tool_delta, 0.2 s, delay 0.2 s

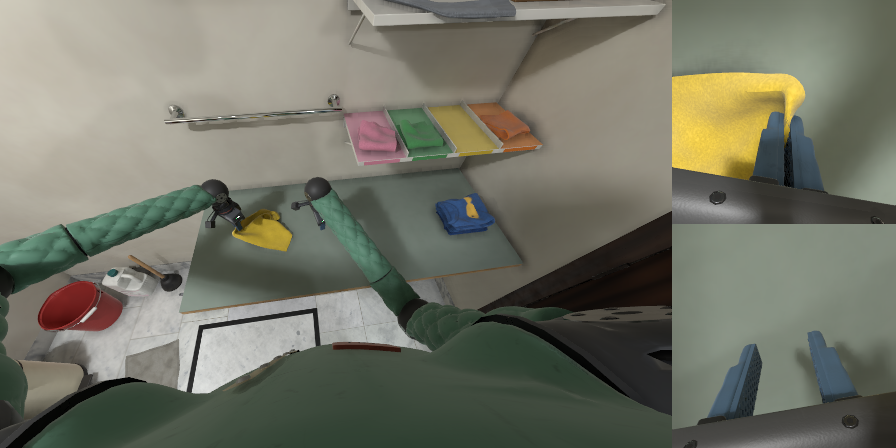R -60 742 531, -1 99 10, -35 -10 93, 40. L -401 767 524, 3 100 1, -85 3 53, 3. Base. Head -9 54. Camera 1602, 0 82 58, 100 0 0

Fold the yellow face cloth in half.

R500500500 L517505499500500515497 B500500500 E500499
